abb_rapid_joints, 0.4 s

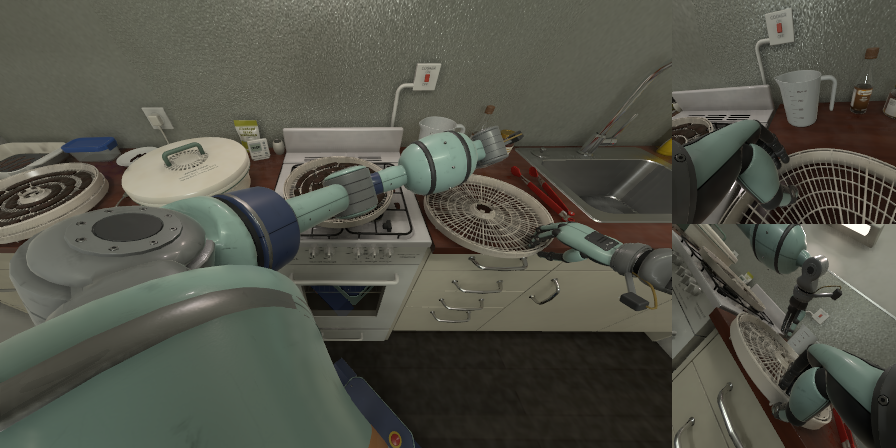R joints 96 18 -139 59 -141 -32 -127, 709 -50 924, 31 34 -89, 24 88 41, 12, tips 15 32 124, 21 59 126, 4 60 125, -12 60 122. L joints 67 15 -52 58 11 -89 108, 774 222 972, 39 -13 -91, -30 -95 0, 33, tips 15 -23 124, 21 -71 126, 4 -71 125, -13 -72 122. Torso joints 430. Camera 106 58 1376, 48 50 -72, 71 -70 -1
T_ROB_R: MoveAbsJ [96.2,17.6,-139.3,59.0,-141.3,-31.9,-126.5], vmax, fine, tool0;
T_ROB_R: g_MoveTo 12.2;
T_ROB_R: Set_thumb [15.4,32.2,124.5];
T_ROB_R: Set_index [21.0,58.7,126.0];
T_ROB_R: Set_middle [4.1,60.0,125.3];
T_ROB_R: Set_ring [-12.4,60.1,121.8];
T_ROB_L: MoveAbsJ [66.5,14.8,-51.5,58.4,11.3,-88.8,108.1], vmax, fine, tool0;
T_ROB_L: g_MoveTo 32.7;
T_ROB_L: Set_thumb [15.1,-23.2,124.1];
T_ROB_L: Set_index [20.7,-71.2,125.6];
T_ROB_L: Set_middle [3.8,-70.7,125.5];
T_ROB_L: Set_ring [-12.7,-71.7,121.8];
Set_torso [430.2];

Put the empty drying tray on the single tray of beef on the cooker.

T_ROB_R: MoveAbsJ [96.6,18.7,-139.0,60.8,-141.3,-31.2,-127.3], vmax, fine, tool0;
T_ROB_R: g_MoveTo 0.0;
T_ROB_R: Set_thumb [15.2,41.5,122.9];
T_ROB_R: Set_index [21.0,54.2,124.3];
T_ROB_R: Set_middle [4.1,55.3,124.5];
T_ROB_R: Set_ring [-12.5,56.1,121.2];
T_ROB_L: MoveAbsJ [66.6,14.7,-51.5,58.3,11.2,-88.8,108.1], vmax, fine, tool0;
T_ROB_L: g_MoveTo 33.5;
T_ROB_L: Set_thumb [15.3,-23.4,124.7];
T_ROB_L: Set_index [20.8,-71.4,125.5];
T_ROB_L: Set_middle [3.8,-70.8,125.5];
T_ROB_L: Set_ring [-12.7,-71.9,121.8];
